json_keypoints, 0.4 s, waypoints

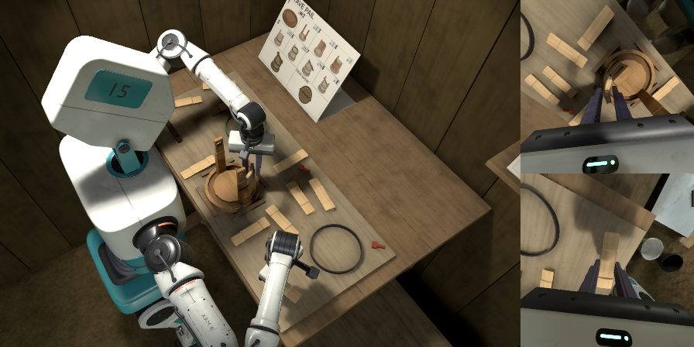R 289 -353 72, -1 3 -100, -95 -30 0, 32. L 407 -25 133, -1 1 -100, -79 61 1, 25. Base. Camera 2 -705 1299, 30 47 -83, 84 -54 0
{"right": {"points": [290.5, -356.4, 191.6, 313.7, -344.7, 71.6, 263.8, -360.5, 71.8]}, "left": {"points": [407.5, -26.2, 252.8, 389.3, -11.6, 133.0, 424.5, -39.0, 132.6]}, "base": [0.0, 0.0, 0.000]}

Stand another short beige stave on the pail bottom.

{"right": {"points": [307.4, -326.0, 224.5, 308.7, -301.6, 106.5, 292.7, -314.0, 105.6]}, "left": {"points": [411.8, -19.5, 300.8, 390.9, -9.7, 181.0, 424.9, -38.5, 181.0]}}
